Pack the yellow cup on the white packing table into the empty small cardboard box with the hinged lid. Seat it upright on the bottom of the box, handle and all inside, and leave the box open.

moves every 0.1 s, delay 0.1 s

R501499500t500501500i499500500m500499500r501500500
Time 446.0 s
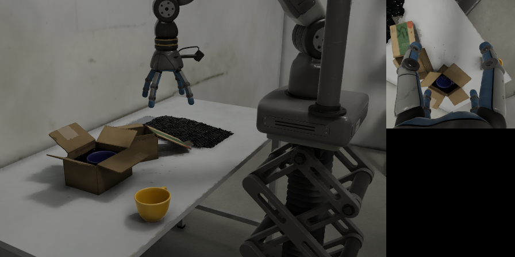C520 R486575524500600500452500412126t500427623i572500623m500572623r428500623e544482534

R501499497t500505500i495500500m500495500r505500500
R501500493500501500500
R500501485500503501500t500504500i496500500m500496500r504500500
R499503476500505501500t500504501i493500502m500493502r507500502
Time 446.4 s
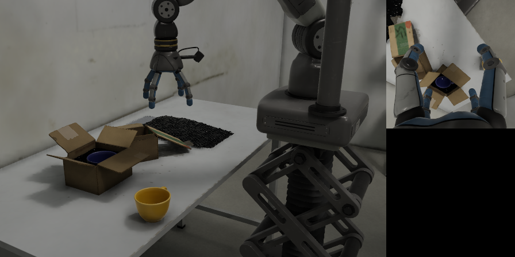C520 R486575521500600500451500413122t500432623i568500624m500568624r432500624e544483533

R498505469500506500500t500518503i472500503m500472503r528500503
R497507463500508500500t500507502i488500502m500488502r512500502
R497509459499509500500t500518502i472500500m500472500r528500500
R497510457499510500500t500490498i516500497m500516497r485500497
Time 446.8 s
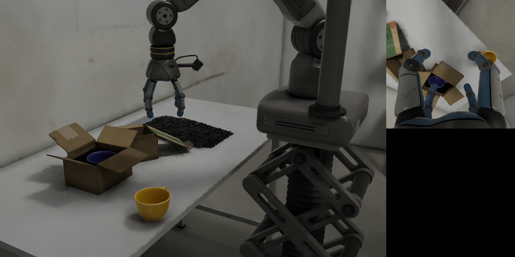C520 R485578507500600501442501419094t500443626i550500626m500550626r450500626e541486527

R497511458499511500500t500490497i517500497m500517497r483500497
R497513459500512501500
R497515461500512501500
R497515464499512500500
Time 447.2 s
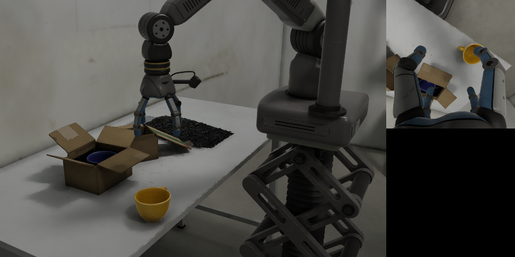C520 R483584488500600501429500430115t500435623i564500624m500564624r437500624e538493517

R497516468499512500500t500499500
R497517473499512501500
R498518479499512501500
R499518483499511501500
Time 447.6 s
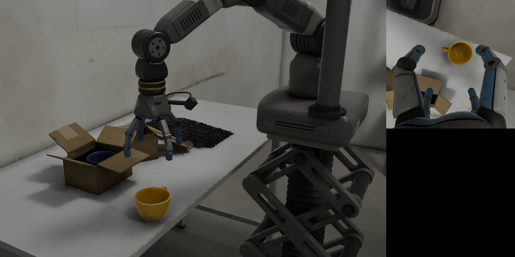C520 R482592475500600500417500444119t500434623i565500623m500565623r435500623e534504509

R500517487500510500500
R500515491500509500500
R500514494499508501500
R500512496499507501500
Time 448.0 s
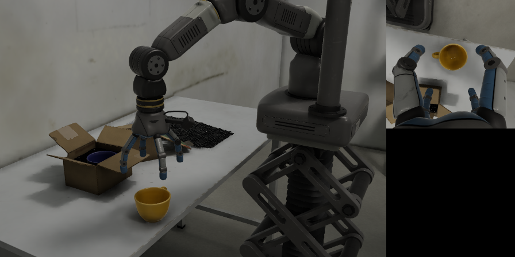C520 R481599469500600500410500457119t500434623i566500623m500566623r434500623e533512505

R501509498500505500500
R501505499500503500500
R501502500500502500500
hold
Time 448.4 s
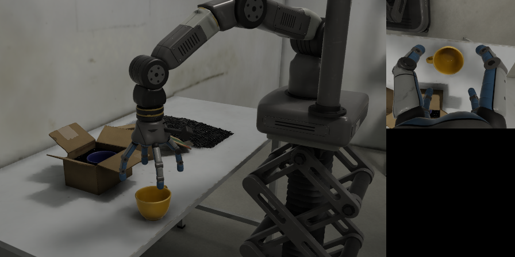C520 R481603468500600500407500463119t500434623i566500623m500566623r434500623e532515504

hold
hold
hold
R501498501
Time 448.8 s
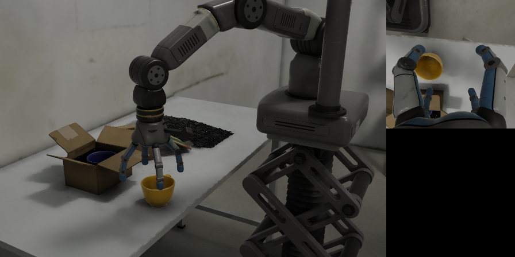C520 R481603468500600500407500464119t500434623i566500623m500566623r434500623e532516504

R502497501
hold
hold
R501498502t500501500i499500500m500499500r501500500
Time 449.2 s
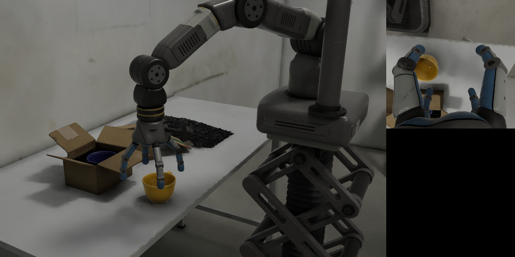C520 R482603469500600500407500464119t500434623i566500623m500566623r434500623e532515504

R501499507t500505501i495500501m500495501r505500501
R502499513t500515502i480500503m500480503r520500503
R503500521500499500500t500506501i492500502m500492502r508500502
R503502527t500515501i478500501m500478501r522500501
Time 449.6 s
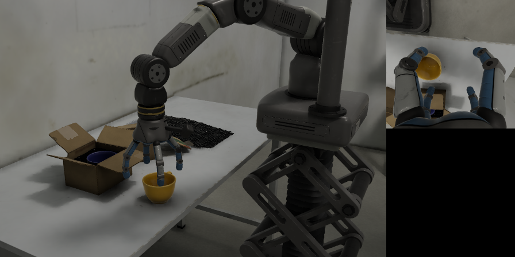C520 R482603472500600500407500464101t500442625i556500625m500556625r444500625e532513505

R503504530500498500500t500493498i510500497m500510497r490500497
R504505530i511500497m500511497r489500497
R503507525500498500500t500489498
R502510520
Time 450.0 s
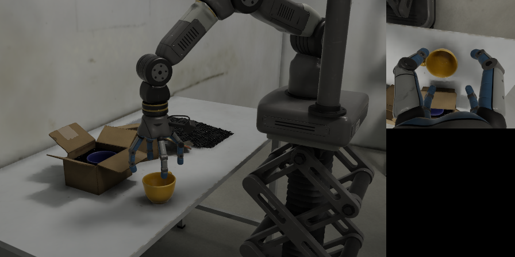C520 R483606485500600500408500461106t500439624i559500624m500559624r441500624e531508511

R502510513500499500500
R502509508500499500500
R502506504500499501500
R502504502
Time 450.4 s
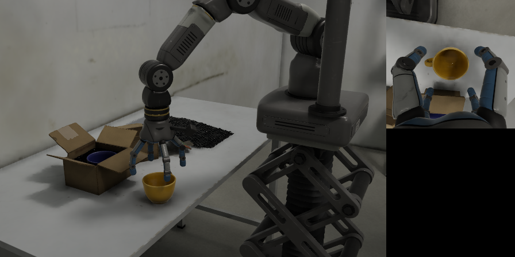C520 R483610490500600500409500459113t500437623i563500623m500563623r437500623e529508513

R501502500
R501500500
hold
hold
R501500500500499500500
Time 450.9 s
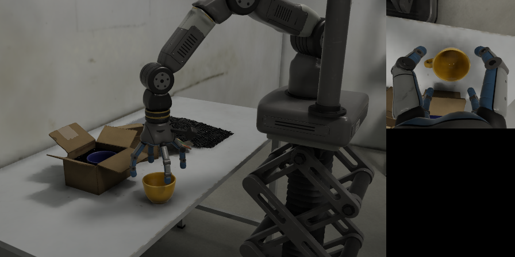C520 R483611490499600500409499459113t500437623i563500623m500563623r437500623e529509513

R501502500500499499500
R501506500
R500508500
R500510500
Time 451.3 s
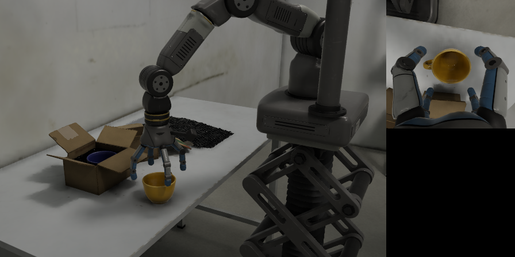C520 R483614490501600500409500458113t500437623i563500623m500563623r437500623e529510513

R500511500
R501511500
R500509499
R501507500
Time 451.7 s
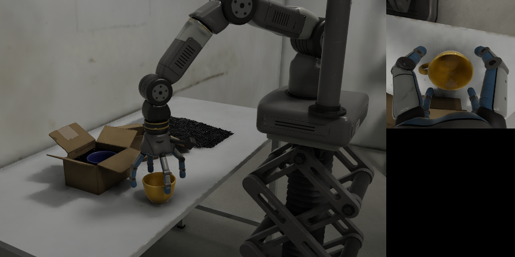C520 R482619490501600500409501458113t500437623i563500623m500563623r437500623e527514512

R501505500
hold
hold
hold
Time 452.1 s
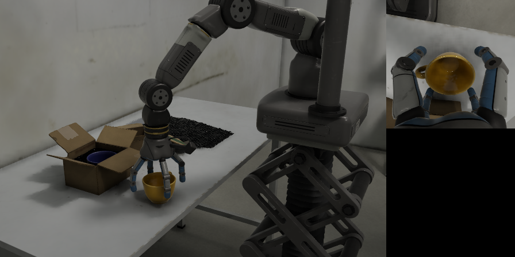C520 R482621489500600500409500458113t500437623i563500623m500563623r437500623e527516512

Rt500507500i494500500m500494500r506500500
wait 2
Ri494500500m500494500r506500500
Ri494500500m500494500r506500500
Rt500497500i494500500m500494500r506500500
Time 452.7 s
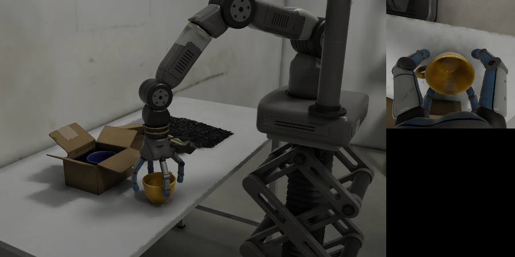C520 R482621489500600500409500458099t500444623i556500623m500556623r444500623e527516512

Rt500496500i494500500m500494500r506500500
Ri494500500m500494500r506500500
Ri494500500m500494500r506500500
Ri494500500m500494500r506500500
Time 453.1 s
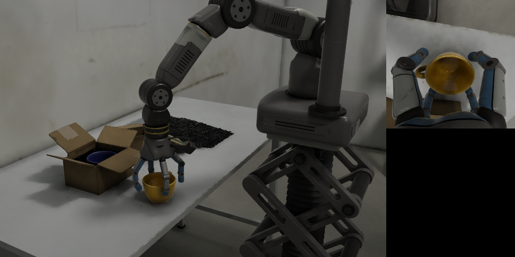C520 R482621489500600500409500458096t500440623i549500623m500549623r451500623e527516512

Ri495500500m500495500r505500500
Ri495500500m500495500r505500500
Ri499500500m500495500r505500500
Rm500495500r500500501
Rt500502500m500499500r501500500
Rt500513500i490500499m500492499r509500499
